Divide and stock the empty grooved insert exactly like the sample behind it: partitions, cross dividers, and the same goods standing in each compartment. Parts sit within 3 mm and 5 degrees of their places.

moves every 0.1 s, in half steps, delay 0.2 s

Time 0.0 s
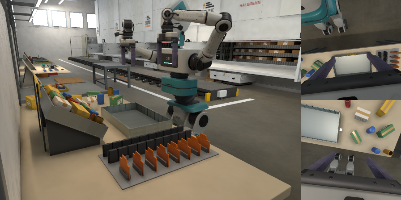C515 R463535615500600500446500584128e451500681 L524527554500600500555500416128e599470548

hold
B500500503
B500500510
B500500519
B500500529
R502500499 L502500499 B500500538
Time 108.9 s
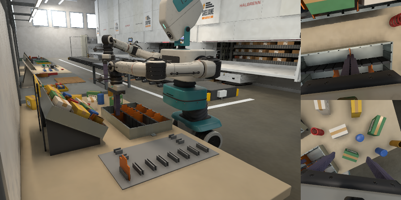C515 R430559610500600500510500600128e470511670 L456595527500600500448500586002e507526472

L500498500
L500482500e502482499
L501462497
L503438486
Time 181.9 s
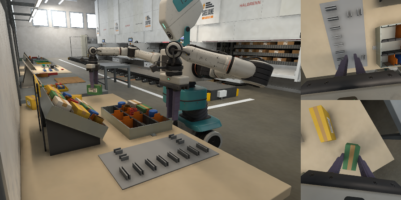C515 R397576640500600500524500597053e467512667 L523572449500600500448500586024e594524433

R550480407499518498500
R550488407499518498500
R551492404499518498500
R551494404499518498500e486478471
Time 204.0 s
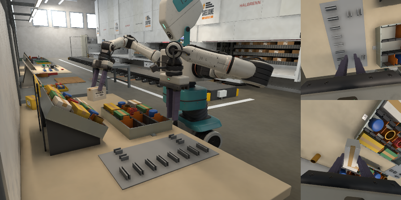C515 R423565552478593469582500443052e461494645 L523572449500600500448500586024e594524433

R577502449499460498500
R575502446499462498500e492494465
R573502443500462500500
R568500438500462500500
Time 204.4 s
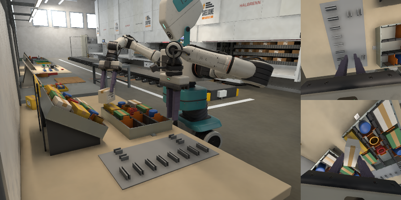C515 R441566541489593465596500470052e459495640 L523572449500600500448500586024e594524433

R564500436499462498500
R561502436499464498500
R557502433498464501500
R556500432498462501500e494506430
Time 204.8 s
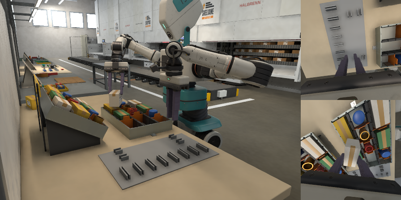C515 R455566528500593463600500499052e457494629 L523572449500600500448500586024e594524433

R554500428499462498500e498508426
R550500426499462498500
R546502424498464501500
R544500416498466501500
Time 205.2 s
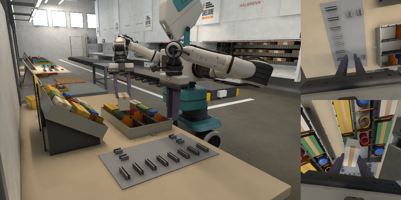C515 R468567512511593465596499528052e455496613 L523572449500600500448500586024e594524433

R541502415498472501500
R534506422498482501500
R521508444497492499500
R510512470
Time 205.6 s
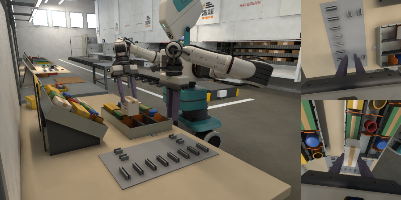C515 R477567494519593468586500550052e458501592 L523572449500600500448500586024e594524433

R501512490
R499508498
hold
R498500501
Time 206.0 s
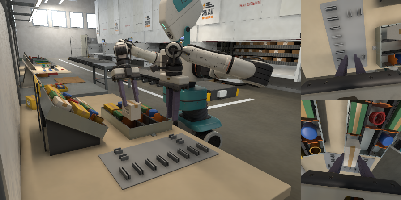C515 R479570488520593468585500552052e460504584 L523572449500600500448500586024e594524433

hold
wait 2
R500514500
R500532500
R500550500
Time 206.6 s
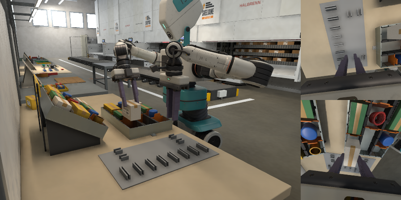C515 R479570488520593468586500552052e460504584 L523572449500600500448500586024e594524433

R500562500501500502500
R503564501e498518494
R501556502e498518494
R500538500
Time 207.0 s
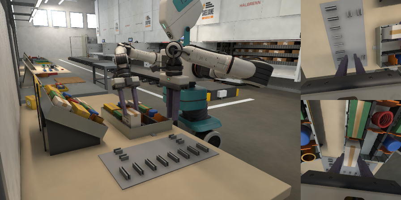C515 R479582488519593468586500552052e459509584 L523572449500600500448500586024e594524433

R500522500
R500510500
hold
hold
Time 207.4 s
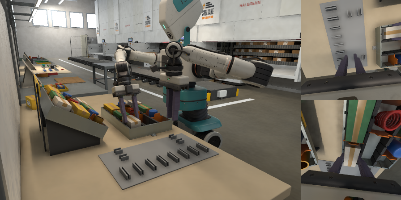C515 R479590488519593468586500552052e459512583 L523572449500600500448500586024e594524433

hold
R500498500500500500515
hold
hold
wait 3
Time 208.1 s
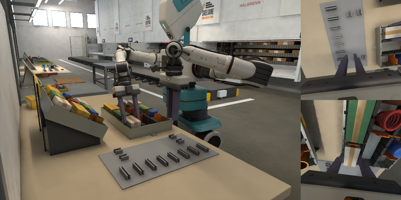C515 R479590488519593468586500552067e459512582 L523572449500600500448500586024e594524433

R500494500
R500482500
R500462500
R500442500
R500438500
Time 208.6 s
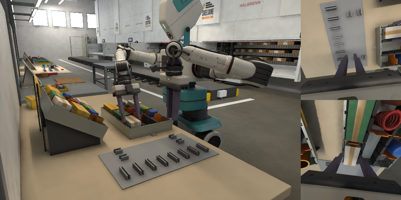C515 R479588488519593468586500552067e459511583 L523572449500600500448500586024e594524433

R500454500
R500474500
R498490501
hold
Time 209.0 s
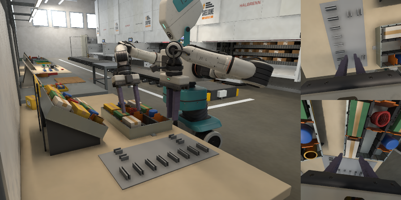C515 R479577488519593468586500552067e460506584 L524572449500600500448500586024e594524433

R500500500
hold
B500500502
B500500506
B500500512
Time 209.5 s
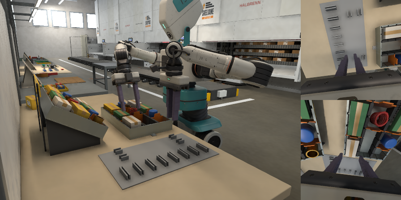C515 R479575488519593468586500552067e460506584 L523572449500600500448500586024e594524433

B499500518
B499500525
R502500499 L502500499 B499500531
L502500499 B499500537
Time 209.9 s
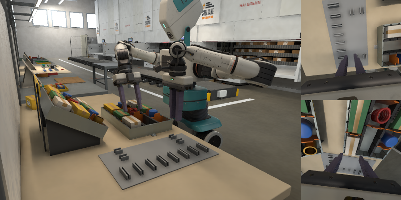C515 R482575485520593469584500555067e459506580 L528572448500600500445500584024e599524434

B499500543
B499500549
R502500499 B499500553
B499500558
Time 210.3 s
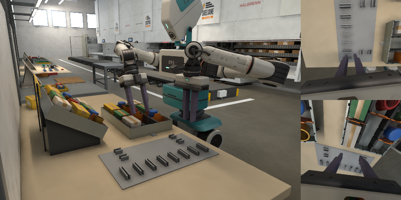C515 R492575477524593471577500564067e459506569 L542572445500600500436500577024e614524439

B499500563
L503500501 B499500567
B498500570
B498500573
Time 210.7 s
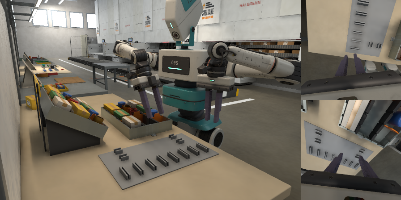C515 R510575466528593476565500576067e461506551 L565572443500600500424500565024e637524451

B498500576
B498499579
B498499581
B499500582
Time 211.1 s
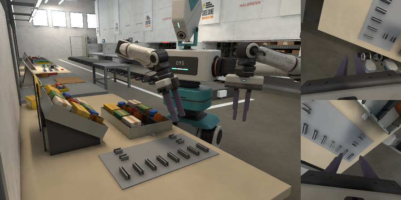C515 R535575457533593483546500589067e469506529 L594572448500600500411500546024e662524471

B499500583
R502500499 B498500583
B498500583
B498500583
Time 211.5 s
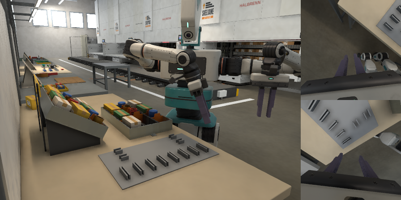C515 R565575454536593492522500598067e482506507 L623572460500600500402500522024e684524500

B498500582
B498500580
B498500578
B498500576
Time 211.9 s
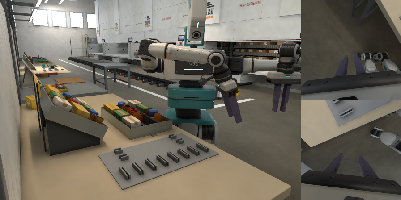C515 R594575459537593501497500600067e501506489 L650572479500600500400500496024e698524534

B499500573
B499500569
B499500565
B498500561
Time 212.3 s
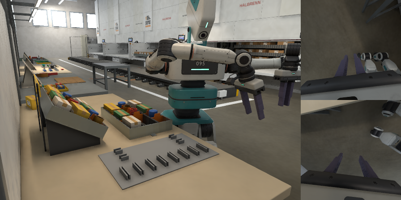C515 R620575470536593510473500596067e522506477 L669572503500600500404500473024e703524567

B498500556
R497500499 B499500551
L499500498 B499500546
B499500541
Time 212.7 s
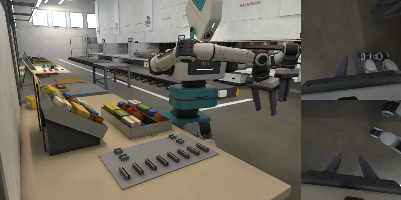C515 R638575483533593516455500590067e541506472 L680572525500600500411500455024e701524594

B499500535
B500499529
B500500523
L501500497 B500500517
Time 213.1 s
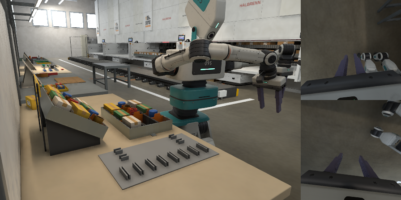C515 R648575494531593520444500583067e553506470 L685572540500600500417500444024e697524612

R499500498 L501500497 B499500510
R499500498
B495500501
B486500501
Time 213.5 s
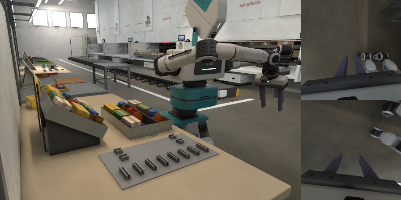C515 R652575499530593522440500580067e559506469 L687572547500600500420500440024e695524619

B475500501
B465500502
B457500503
B450500503
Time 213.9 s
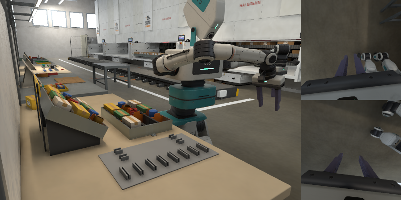C515 R650575503529593523440500580067e556506474 L684572552500600500420500440024e692524624

B443500503
B438500503
B435500503
B434500503
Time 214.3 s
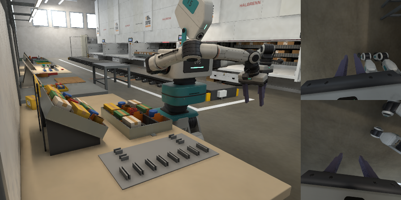C515 R639575523529593523439500579067e546506493 L673572571500600500421500439024e681524644

B434499504
B436499504
B439500503
B443500503
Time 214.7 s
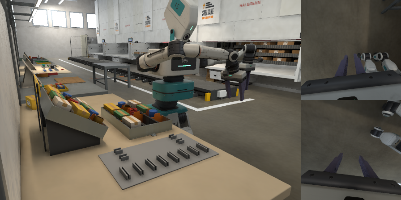C515 R625575549529593523438500579067e532506518 L658572598500600500422500438024e665524670

B449500503
B456500502
B465500501
B474500501
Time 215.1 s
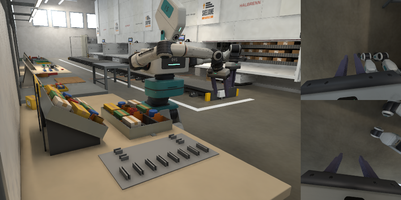C515 R612575572529593523437500578067e519506540 L645572621500600500422500437024e651524693

B484500501
hold
B500500493
B502500480
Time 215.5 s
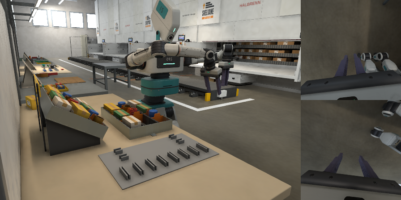C515 R606575583529593523437500578067e513506550 L638572632500600500422500437024e644524704

R499500498 B502500465
B503500453
R499500498 L499500498 B503500443
L500500496500502500500 B504500435
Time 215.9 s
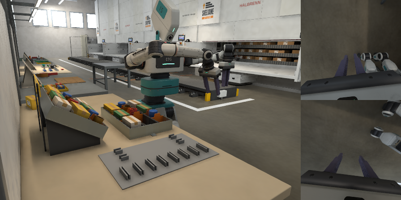C515 R602575577530593521442500581067e508506550 L637572624500600500419500442024e647524696

R497500499500502500500 B504499430
B504499428
B504500430
B504500434
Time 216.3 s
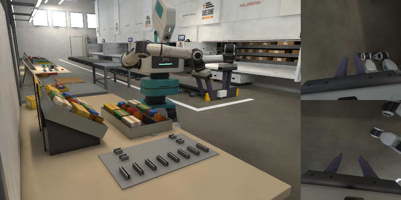C515 R586575560534593515459500591067e488506552 L630572599500600500409500459024e654524668

B504500440
B504500449
L501500502 B503500461
R503500501 B501500474
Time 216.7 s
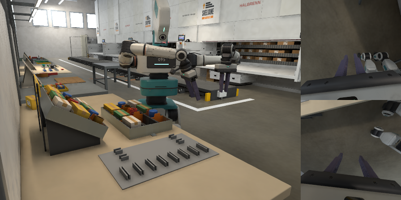C515 R566575546536593508479500598067e468505558 L617572575500600500402500479024e654524637

B500500488
R504500502500498500500 L502500503
hold
L500500500500498500500
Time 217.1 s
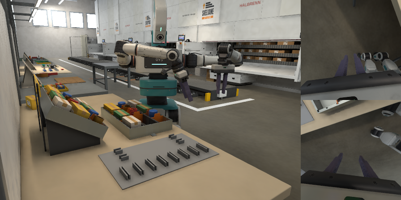C515 R557575541537593505487500599067e461506561 L610572566500600500401500487024e653524625

hold
hold
hold
R482500502
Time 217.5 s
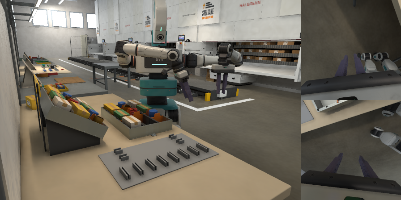C515 R557575541537593505486500599067e461506561 L611572567500600500401500486024e653524625

R462498503
R431498503500504500500
R406498505499508503500
R393498506500512504500
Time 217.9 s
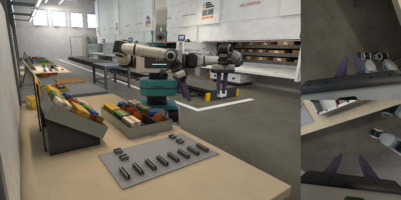C515 R553575541537593505486500599067e457505561 L611572566500600500401500486024e653524625

R388498507502514506505
R388498507502518506500e410480533
R388498507501520509500
R387498508501520509500
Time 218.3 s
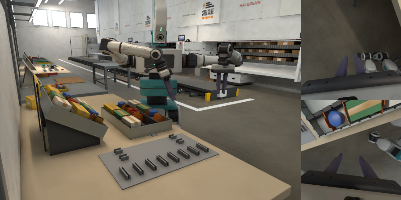C515 R531575543535594501495501600067e436502565 L610572566500600500401500486024e653524625

R386498506503518508500
R386498506503520508500
R387498508503520508500e425500557
R387498508503520508500e430504561
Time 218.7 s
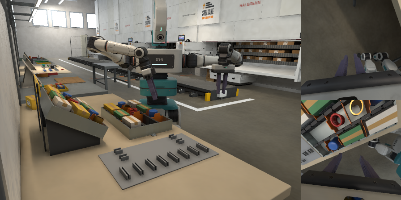C515 R506574544531595497510500600072e416500575 L611572567500600500401500486024e653524625

R387498505503520508503e433512563
R386498506503520508500e439518564
R387498508504520510500e443520567
R386498506504520510497
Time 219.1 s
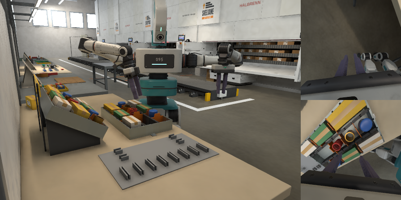C515 R481574546526596493525500597072e400502589 L611572567500600500401500486024e653524625

R386498506503520508500
R386498506503520508500
R384498507504520510500
R384498507505520508500
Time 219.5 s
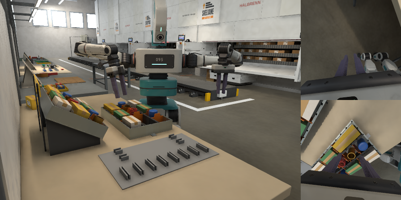C515 R457573548520598491540500592072e388509604 L611572566500600500401500486024e653524625

R384496507504520507500
R385496509504520507500
R385496509505520508500
R386498506505520508500
